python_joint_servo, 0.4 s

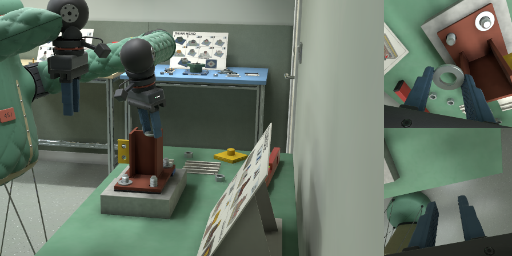R joints 125 71 -99 103 -73 111 26, 659 -521 335, 0 0 -100, 14 -99 0, 28. L joints 108 0 -91 79 -82 100 -46, 747 -253 226, 12 17 -98, -83 56 0, 39. Torso joints 552. Camera 1266 -1612 602, -28 93 -24, 96 29 2
right.servo_j([2.188, 1.238, -1.721, 1.793, -1.278, 1.942, 0.450])
right.gripper.move(0.028)
left.servo_j([1.881, -0.005, -1.588, 1.380, -1.424, 1.753, -0.794])
left.gripper.move(0.039)
torso.move(0.552)

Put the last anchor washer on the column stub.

left.servo_j([1.831, -0.004, -1.622, 1.413, -1.462, 1.707, -0.765])
left.gripper.move(0.029)
